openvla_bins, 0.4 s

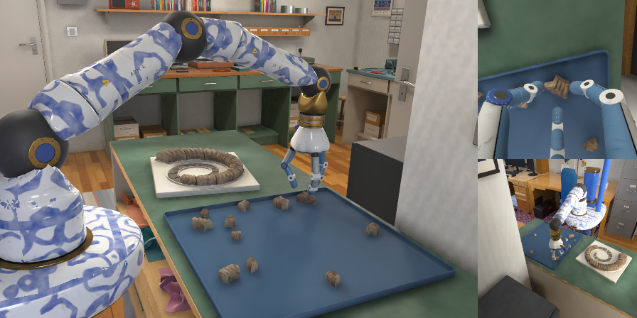R 167 63 1052, -2 95 31, 94 13 -33, 43, tips 0 -30 147, 25 14 147, -25 15 147. Base. Camera 441, 2 -95 -32

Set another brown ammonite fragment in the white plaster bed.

129 145 136 129 130 129 76 128 128 128 128 128 128 128 128 128 128 128 128
